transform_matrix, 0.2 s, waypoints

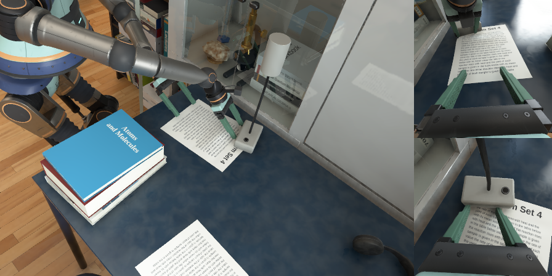R 711 -267 767, 56 -21 -80, -41 -91 -5, 60. L 521 -179 773, 64 -54 -54, -65 -76 -1, 80. Camera 494 -1076 1647, 9 65 -75, 99 -2 11
right matrix: 0.716 -0.415 0.561 0.711 -0.358 -0.909 -0.215 -0.267 0.599 -0.047 -0.799 0.767; gripper: 0.060
left matrix: 0.411 -0.646 0.643 0.521 -0.355 -0.763 -0.540 -0.179 0.839 -0.007 -0.544 0.773; gripper: 0.080

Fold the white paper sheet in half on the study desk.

right matrix: 0.716 -0.411 0.565 0.713 -0.355 -0.911 -0.212 -0.267 0.601 -0.048 -0.798 0.768
left matrix: 0.411 -0.647 0.642 0.525 -0.355 -0.762 -0.541 -0.183 0.840 -0.006 -0.543 0.766
